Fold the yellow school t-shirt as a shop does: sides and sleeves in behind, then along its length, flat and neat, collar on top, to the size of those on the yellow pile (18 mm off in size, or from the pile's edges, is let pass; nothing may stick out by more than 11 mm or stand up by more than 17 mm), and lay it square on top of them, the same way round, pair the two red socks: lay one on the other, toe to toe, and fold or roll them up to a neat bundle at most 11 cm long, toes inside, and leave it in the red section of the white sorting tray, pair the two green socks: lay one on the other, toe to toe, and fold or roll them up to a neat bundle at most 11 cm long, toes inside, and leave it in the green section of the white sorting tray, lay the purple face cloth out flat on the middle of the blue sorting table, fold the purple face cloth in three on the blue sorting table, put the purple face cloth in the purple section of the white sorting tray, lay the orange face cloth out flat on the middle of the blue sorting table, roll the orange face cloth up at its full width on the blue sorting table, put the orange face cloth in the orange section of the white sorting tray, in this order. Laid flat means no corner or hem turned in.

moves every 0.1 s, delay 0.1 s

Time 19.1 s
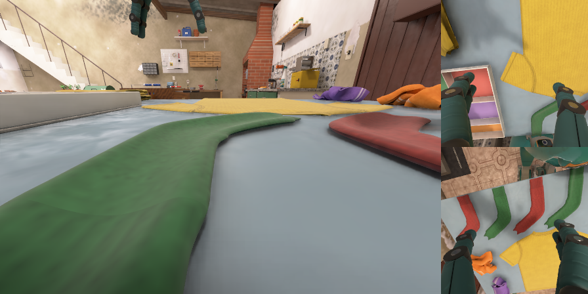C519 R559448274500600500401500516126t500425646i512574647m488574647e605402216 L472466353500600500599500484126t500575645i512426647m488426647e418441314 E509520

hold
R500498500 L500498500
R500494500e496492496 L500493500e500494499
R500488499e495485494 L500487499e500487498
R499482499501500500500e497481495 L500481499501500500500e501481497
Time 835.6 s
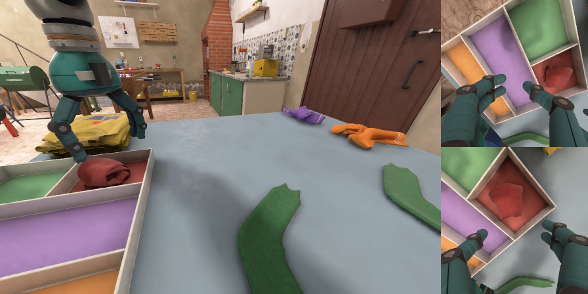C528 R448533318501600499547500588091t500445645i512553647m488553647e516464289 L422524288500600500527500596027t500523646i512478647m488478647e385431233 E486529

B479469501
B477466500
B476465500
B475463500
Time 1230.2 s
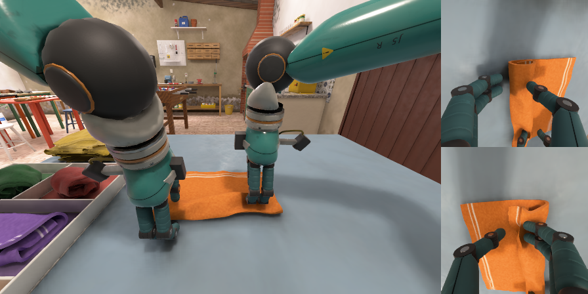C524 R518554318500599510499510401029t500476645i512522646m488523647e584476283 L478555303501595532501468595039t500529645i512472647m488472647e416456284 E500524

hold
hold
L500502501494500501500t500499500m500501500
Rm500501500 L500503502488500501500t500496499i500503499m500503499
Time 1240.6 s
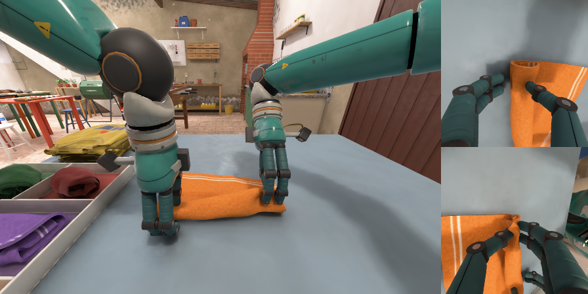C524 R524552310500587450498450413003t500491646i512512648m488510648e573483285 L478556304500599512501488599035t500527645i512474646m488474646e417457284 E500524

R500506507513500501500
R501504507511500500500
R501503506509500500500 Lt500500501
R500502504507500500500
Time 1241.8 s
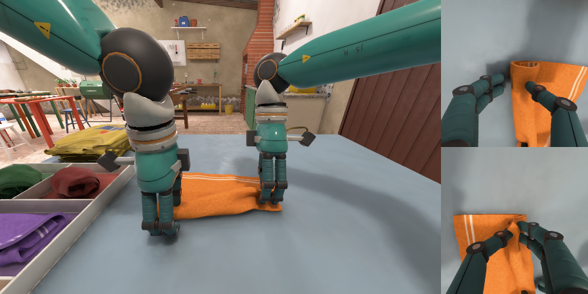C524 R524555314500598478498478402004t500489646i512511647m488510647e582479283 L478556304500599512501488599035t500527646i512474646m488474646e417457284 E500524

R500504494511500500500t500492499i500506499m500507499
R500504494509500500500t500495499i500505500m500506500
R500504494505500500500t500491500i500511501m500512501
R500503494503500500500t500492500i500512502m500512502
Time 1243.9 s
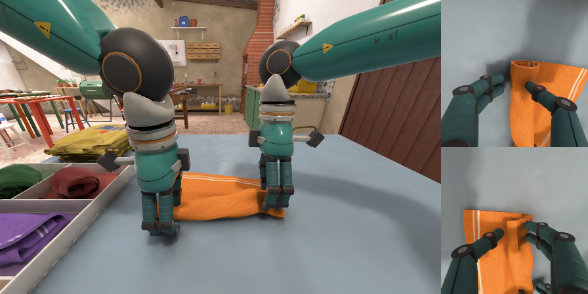C524 R524552313500599483498483401030t500476645i512523647m488524647e584476283 L478556304499599512501488599035t500527646i512474646m488474646e417456284 E500524

R497494521t500501500i500499500m500499500
R496499524499500500500t500503499i500497499m500497499
R496502521t500502500i500498500m500498500
R497504516t500504500i500495500m500495500
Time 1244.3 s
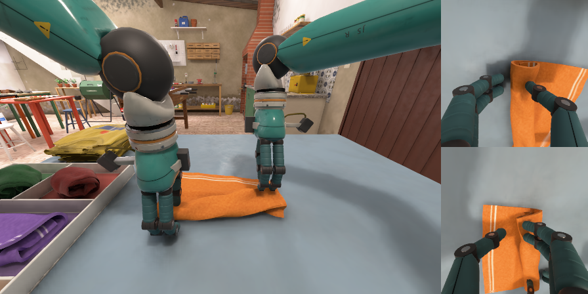C524 R523550322500598481499481402024t500479645i512520646m488521646e577477285 L478556304499599512501488599035t500527646i512474646m488474646e417457284 E500524

R498506509t500503501
R498508505501500500500t500504500i500495500m500495500
R499506502t500504500m500495500
R500503501t500503499i500498499m500498499
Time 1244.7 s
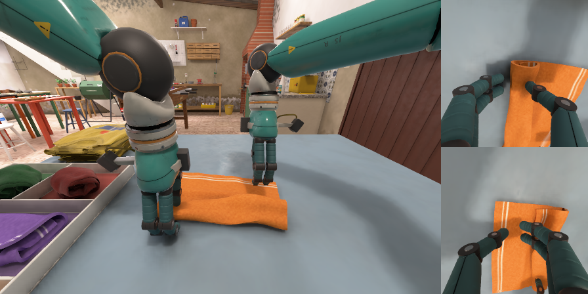C524 R522552326500598481499481402016t500483645i512515647m488516646e574478286 L478556304499599512501488599035t500527646i512474646m488474646e417457284 E500524

Rt500502500i500499500m500498500
Ri500498500
Rt500504499i500496499m500496499
Rt500499500i500501500m500501500
R501500496501500500500t500495501i500505501m500505501
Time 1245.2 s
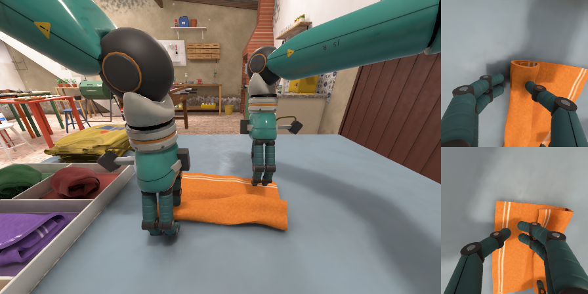C524 R522553326500598482499482402008t500487645i512512646m488512646e574478285 L478556304500599512501488599035t500527646i512474646m488474646e417457284 E500524

R502500492t500487501i500513501m500512501
R502500489502500500500t500484501i500516501m500516501
R502501487503500500500t500498500i500503500m500502500
R502504489503500500500t500495500i500506500m500506500
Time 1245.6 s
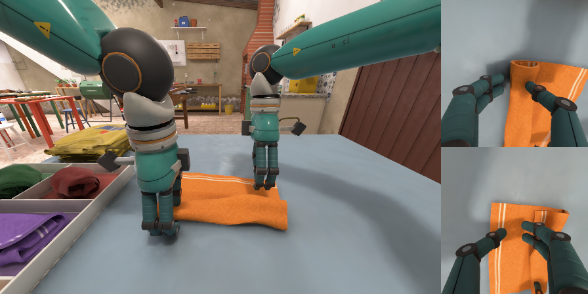C524 R523553323500599484499484401034t500473646i512524647m488525647e579477284 L478556304500599512501488599035t500527646i512474646m488474646e417457284 E500524

R501507492503500500500t500492500i500509500m500508500
R501508495503500500500
R500507496502500500500
R500505498
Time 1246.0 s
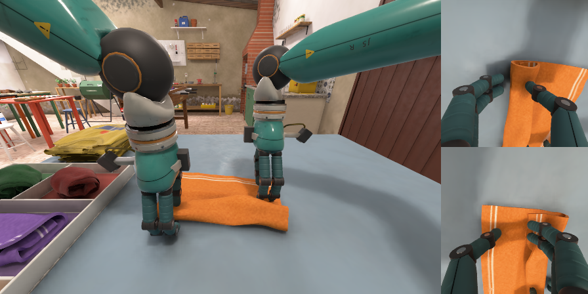C524 R523555320500599489499489401048t500467646i512532647m488532647e582478284 L478556304500599512501488599035t500527646i512474646m488474646e417457284 E500524

Lt500500499
R500501500500500500500
hold
Rt500497499i500502499m500503499
R499501501500500500500t500495499i500503499m500504499
R499501502501500500500m500503500
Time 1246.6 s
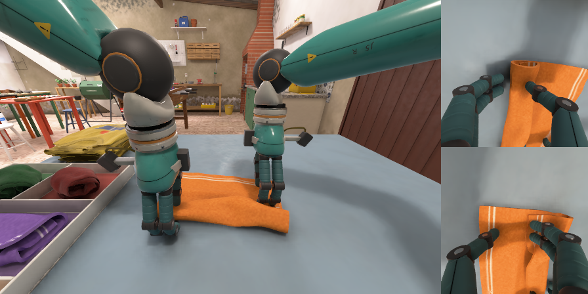C524 R523556319500599490499490401052t500465645i512534647m488534647e582478284 L478556304500599512501488599035t500527645i512474646m488474646e417457284 E500524

R499501502t500492500i500506500m500506500 Lt500500501
R499501503501500500500i500504500m500504500
R498500503501500500500t500489500i500507500m500507500
R498500503501500500500t500492500i500503500m500503500
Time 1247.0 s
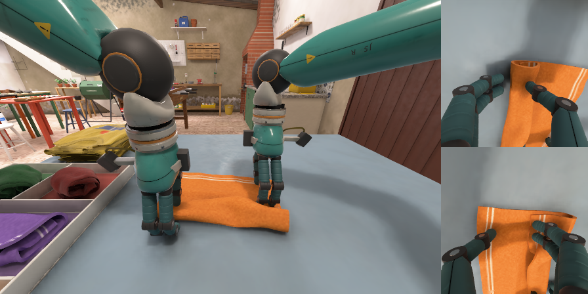C524 R523556320500600491499491400061t500460645i512538646m488538647e582478284 L478556304500599512501488599035t500527645i512474646m488474646e417457284 E500524

R498501503501500500500t500487500i500508500m500508500
R499501503t500492500i500504500m500504500
R499501503501500500500t500488499i500509500m500509500
R499501503t500493500i500505500m500504500
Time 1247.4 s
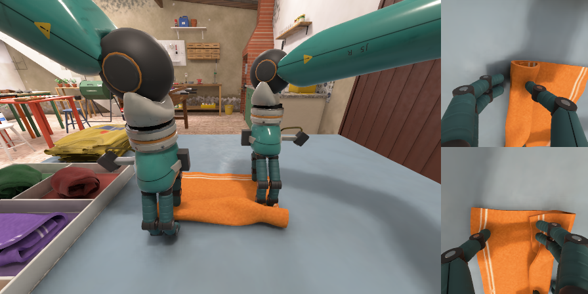C524 R522556322500600493499493400079t500449645i512545646m488545647e581478284 L478556304500599512501488599035t500527646i512474646m488474646e417457284 E500524

R499500502t500488499i500509500m500509500
R499500502t500494500i500504500m500505500
R499500502501500500500t500490499i500510500m500510500
R499500502i500506500m500506500
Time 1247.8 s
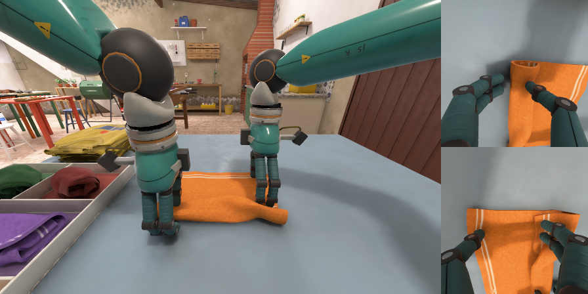C524 R522556322500600493499493400095t500440645i512552646m488552647e580478284 L478556304500599512501488599035t500527646i512474646m488474646e417457284 E500524

hold
Rt500498500
Rt500501500
Rt500502501
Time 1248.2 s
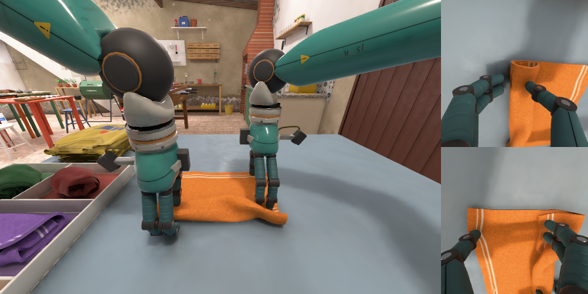C524 R521556323500600494499494400106t500435644i512557646m488557647e580478284 L478556304500599512501488599035t500527646i512474646m488474646e417457284 E500524

R500500500t500507501i500496500m500497500
R500495498501500500500t500516501i500488500m500489500
R500489494502500500500i500488500m500489500
R499485488502500500500t500511500i500488500m500489500
R499484483t500506500i500488500m500489500
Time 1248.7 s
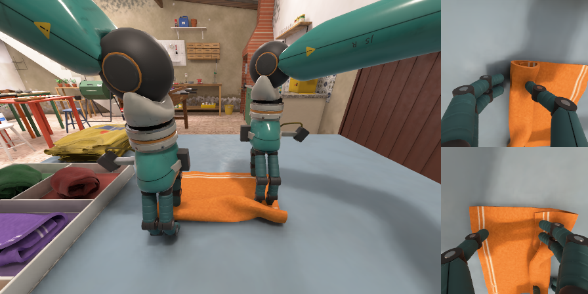C524 R521552320500600496499496400079t500450645i512545646m488547647e583476284 L478556304500599512501488599035t500527646i512474646m488474646e417457284 E500524

R499486479499500500500t500505500i500489500m500488500
R499490475496500500500t500506500i500495500m500495500
R499495471496500500500t500508500i500496500m500495500
R499500469t500509500
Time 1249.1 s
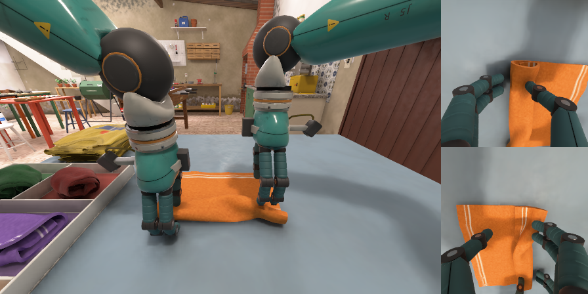C524 R521548310500600493499493400063t500457645i512536646m488537647e587473282 L478556304500599512501488599035t500527646i512474646m488474646e417457284 E500524

R499505473500500500500t500501500
R500508479502500500500t500504500i500494500m500494499
R500510488504500500500t500501500i500499500m500499500e504500498
R500512493506500500500t500505500i500498500m500498500
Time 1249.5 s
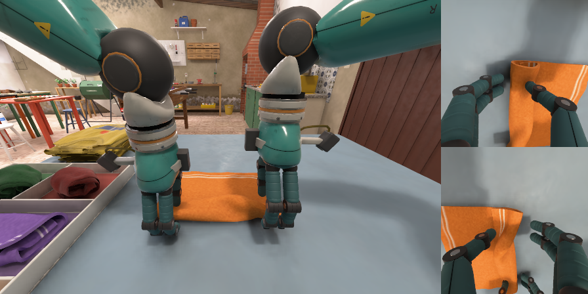C524 R521551301500600497499497400054t500462645i512532647m488533646e590473281 L478556304500599512501488599035t500527646i512474646m488474646e417457284 E500524

R499510497506500500500t500503500i500502500m500502500
R499508498505500500500
R499504499
hold
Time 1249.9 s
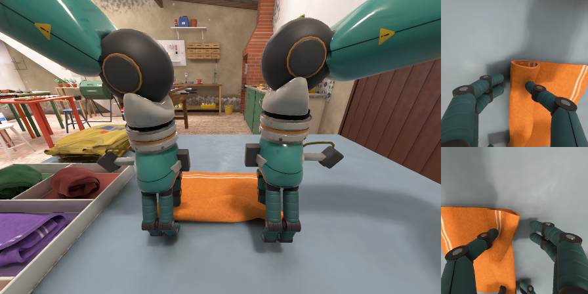C524 R520554300500600504499504400053t500464645i512534647m488534647e590474281 L478556304500599512501488599035t500527646i512474646m488474646e417457284 E500524

hold
R500501503502500500500t500503500i500497500m500497500
R500501505504500500500t500509500i500491500m500491500
R500501505t500512500i500488500m500488500 Lt500500499
R501500505t500512500i500488500m500488500
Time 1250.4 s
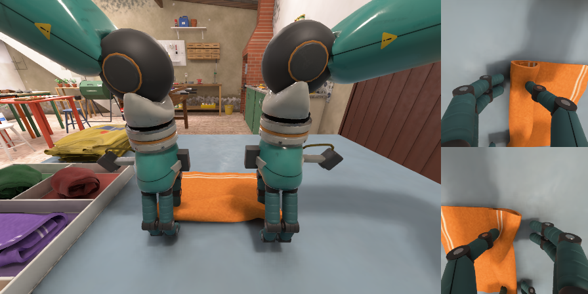C524 R520554301500600507499507400043t500469646i512529647m488530647e590475281 L478556304500599512501488599035t500527646i512474646m488474646e417457284 E500524

R500499505499500500500t500512500i500488500m500488500
R500499505498500500500t500505500i500495500m500495500
R500500505495500500500t500505500i500495500m500495500
R500500505494500500500t500505500i500495500m500495500 Lt500500501
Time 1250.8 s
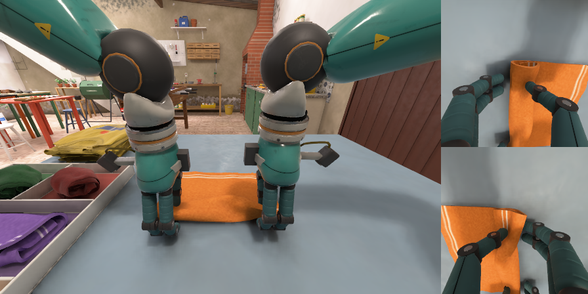C524 R520554303500600505499505400020t500481646i512518647m488518647e589475281 L478556304500599512501488599035t500527645i512474646m488474646e417457284 E500524

R500500503496500500500i500495500m500495500
Rt500505500i500495500m500495500
Rt500505500i500495500m500495500
Rt500505500i500495500m500495500
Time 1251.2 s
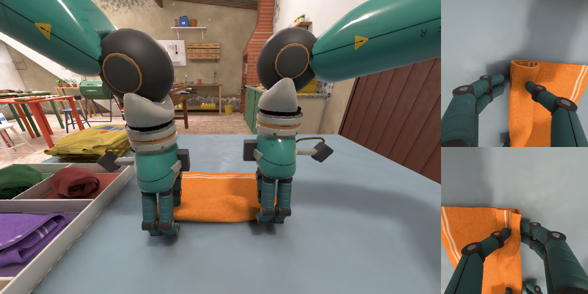C524 R520554304500600500499500400009t500487646i512513647m488513647e588475281 L478556304500599512501488599035t500527646i512474646m488474646e417457284 E500524

Rt500505500i500494500m500495500
Rt500506500i500494500m500494500
Rt500507499i500493499m500494499
Rt500502499i500492499m500493499
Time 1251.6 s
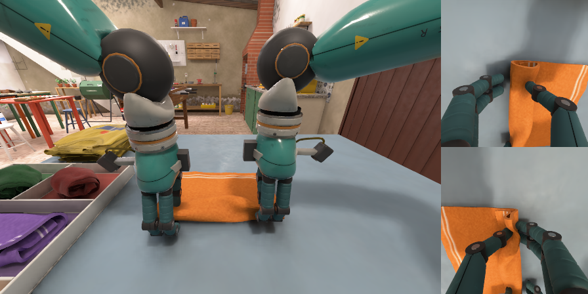C524 R520554304500600500499500400003t500489647i512509648m488510648e588475281 L478556304500599512501488599035t500527646i512474646m488474646e417457284 E500524

Ri500491498m500492498
Ri500496498m500491498
Rt500508497i500495497m500496498
Rt500511496i500493497m500495497
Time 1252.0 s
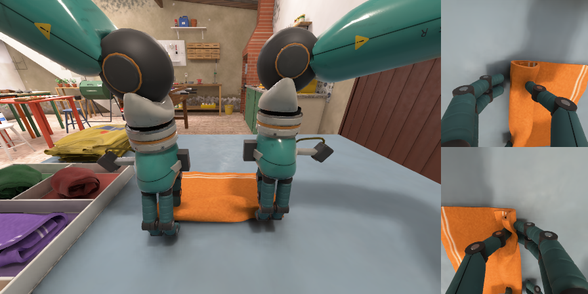C524 R520554304500600500499500400002t500488647i512507648m488507648e588475281 L478556304500599512501488599035t500527646i512474646m488474646e417457284 E500524

Rt500514495i500490496m500492496
R500498501495500500500t500514494
R500495502488501500500m500491496
R500494503484500500500
R500493503482500500500
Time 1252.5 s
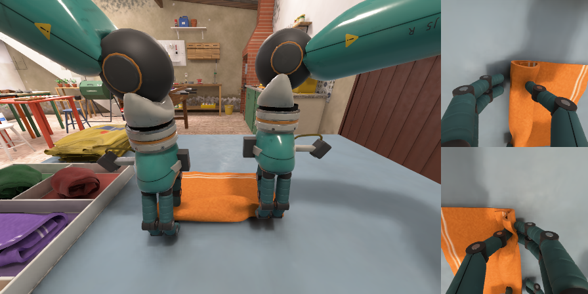C524 R520553304500599489498489401001t500489647i512507648m488507648e586476282 L478556304499599512501488599035t500527646i512474646m488474646e417457284 E500524

R500493504481500500500
R499493505481500500500i500489495
R499494506481500500500
R499494507482500500500
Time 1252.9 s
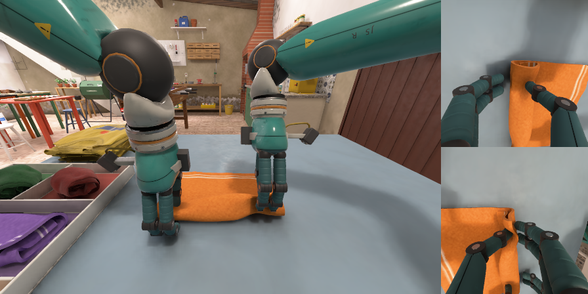C524 R520550306500592462498462408001t500489646i512508648m488507648e577479285 L478556304499599512501488599035t500527646i512474646m488474646e417457284 E500524

R500496507483500500500 Lt500501500
R501497506484500500500
R501498504488500500500
hold
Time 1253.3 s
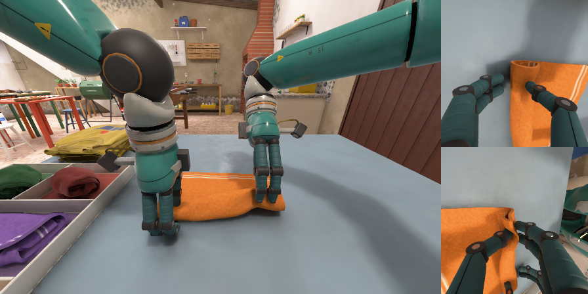C524 R520547308499580440498440420001t500490646i512508648m488508648e565483286 L478556304499599512501488599035t500527646i512474646m488474646e417457284 E500524

hold
hold
R500500505496500500500
R500499509492500501500
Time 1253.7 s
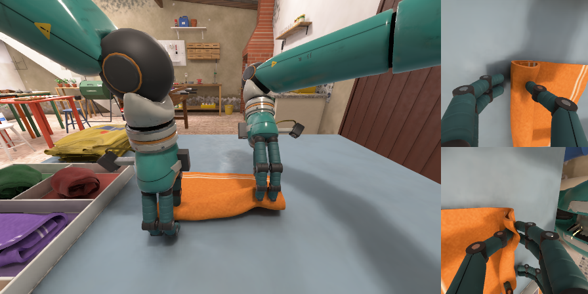C524 R520547308499578438498438422001t500490646i512508648m488508648e562484286 L478556304499599512501488599036t500527646i512474646m488474646e417457284 E500524

R499499509 Lt500499500
R499500508
R500501509
R501501509
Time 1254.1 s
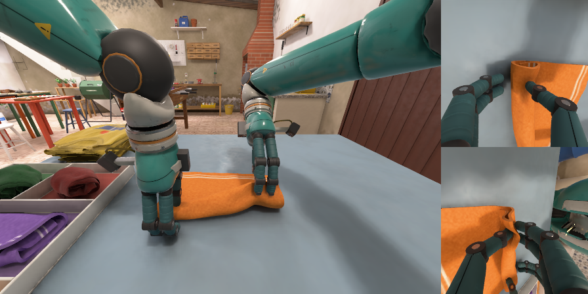C524 R520547312498574433499433426001t500490646i512508648m488508648e551486285 L478556304500599512501488599035t500527646i512474646m488474646e417457284 E500524

hold
hold
hold
R500504503501500499500
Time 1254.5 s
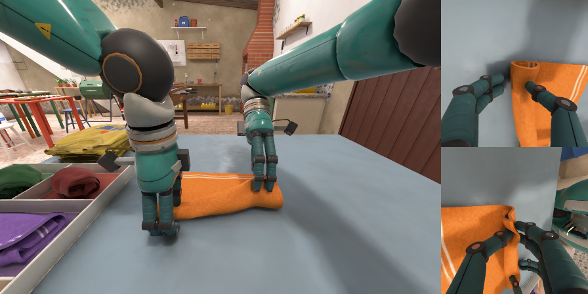C524 R520547314498574433499433426001t500490646i512508648m488508648e547486285 L478556304500599512501488599035t500527646i512474646m488474646e417457284 E500524

R500506507503500499500e486502498
R499507508506499499500e502497502
R501506510508500499500
R500505509508500500500
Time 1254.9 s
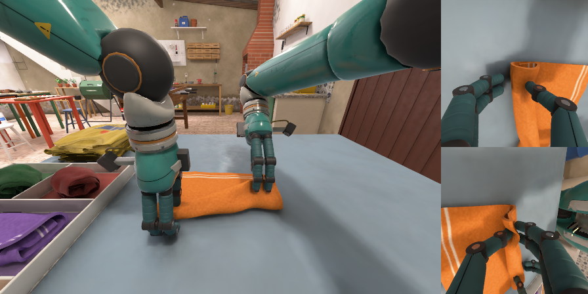C524 R521550316500578438499438422001t500490646i512508648m488508648e546485285 L478556304500599512501488599035t500526646i512474646m488474646e417456284 E500524

R500506509508500501500
R500506508508500500500
R500505508507500500500
R500505506505500500500
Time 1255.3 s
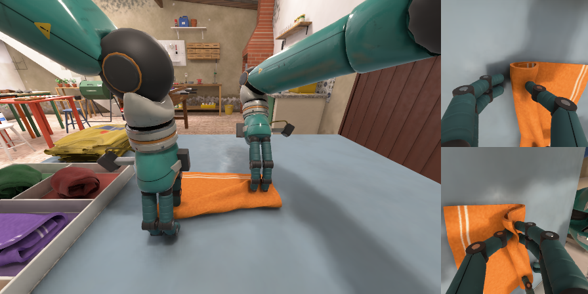C524 R521552320500585447499447415001t500490646i512508648m488508648e552483286 L478556304500599512501488599035t500526646i512474646m488474646e417457284 E500524

R500505504504500500500 Lt500501499
R500503502503501500500
hold
hold
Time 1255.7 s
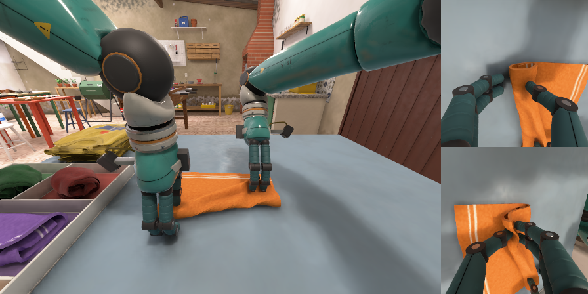C524 R521554322500588452498452413001t500490646i512508648m488508648e554482286 L478556304500599512501488599036t500527645i512474646m488474646e417457284 E500524

Lt500500501
hold
R501501499 Lt500499501
R501501497500499501500
R501500495499499501500
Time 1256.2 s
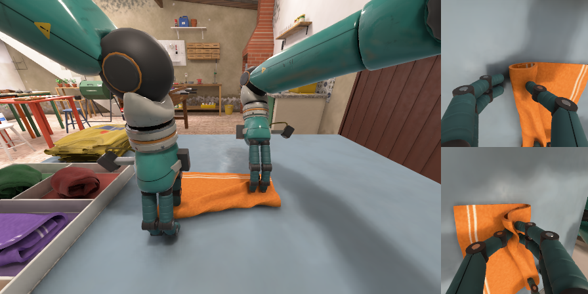C524 R521554321500588452499452412001t500490646i512508648m488508648e555482286 L478556304500599512501488599035t500527646i512474646m488474646e417457284 E500524

R501499493498500500500
R500500492497500500500
R500500492497500500500
R500500492497500500500
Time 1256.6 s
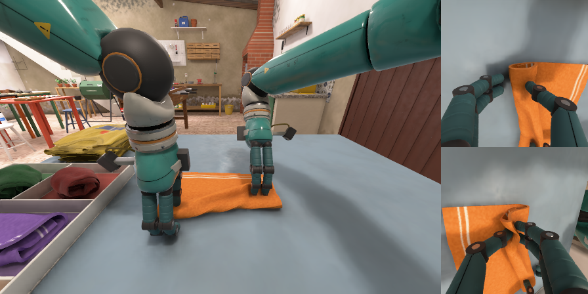C524 R521554318500586449499449414001t500490646i512508648m488508648e558482286 L478556304500599512501488599035t500527646i512474646m488474646e417457284 E500524

R500500493497500500500
R499501493497500500500
R499501493498500500500
hold
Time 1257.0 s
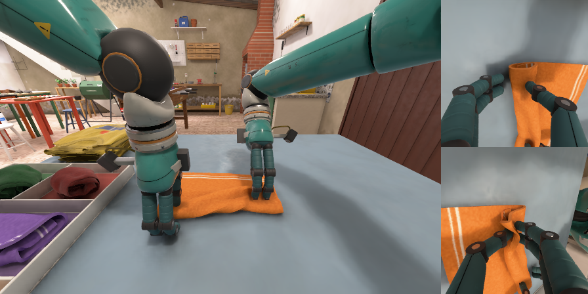C524 R521554315500584446499445416001t500490646i512508648m488508648e559483286 L478556304500599512501488599035t500527646i512474646m488474646e417457284 E500524

R500500499499500500500
hold
hold
R500501502507500500500
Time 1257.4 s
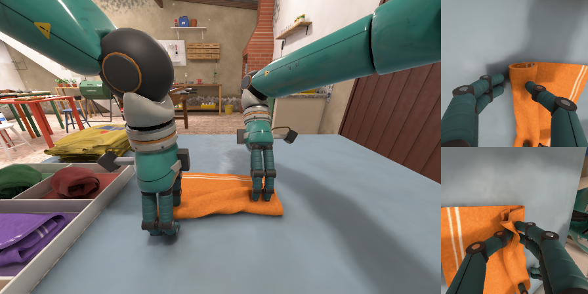C524 R521554315500583445499445417001t500490646i512508648m488508648e559483286 L478556304500599512501488599035t500527646i512474646m488474646e417457284 E500524

R500501504513501500500t500509496i500492496m500493496
R501500506517501500500t500501498i500500498m500501498
R501500508518500500500t500499499i500502498m500502499
R501499509518500500500t500492500i500509499m500508500
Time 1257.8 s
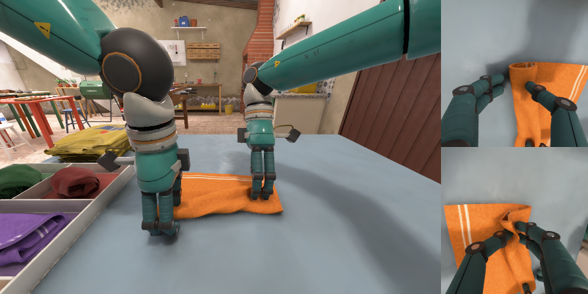C524 R521554318500594465499465406004t500489645i512509647m488510647e570477286 L478556304500599512501488599035t500527646i512474646m488474646e417457284 E500524

R501500508516500500500t500496500i500506499m500505500
R501500508515500500500t500491500i500510500m500510500
R500500508515500500500t500497500i500504500m500504500 Lt500500499
R499500506514500500500t500494500i500506501m500506500
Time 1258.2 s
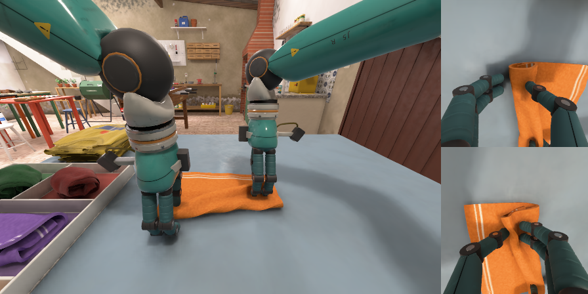C524 R521554322500599488499488401020t500481646i512518646m488518647e577472285 L478556304500599512501488599035t500527646i512474646m488474646e417457284 E500524

R499501503512500500500i500503500
R500501502507500500500
Rt500499500i500501500
Ri500501500m500500499
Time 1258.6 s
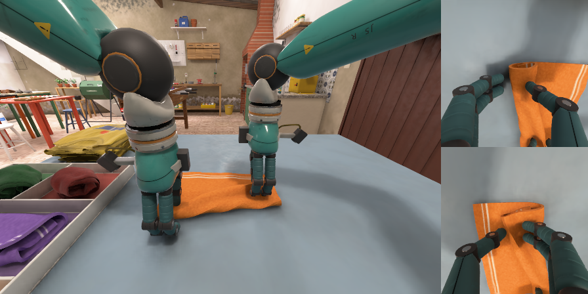C524 R521555323500600499499499400027t500477646i512521647m488522647e579470285 L478556304500599512501488599035t500527645i512474646m488474646e417457284 E500524

Lt500500501
R500500500t500499500i500502500m500501500
R500497501498500500500i500502500
R500494502496500501500t500505500i500496500m500497500 Lt500499500
R500493506494500501500m500495500
